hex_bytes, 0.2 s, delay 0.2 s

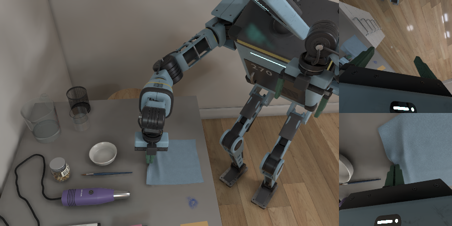R -73 896 691, -10 99 -1, 99 10 7, 2. L 364 598 661, 0 100 0, 75 0 -66, 110. Camera 917, 0 69 72, 100 0 0

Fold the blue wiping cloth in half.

80984A7B59C67FD7FDFB3800800800800800800000
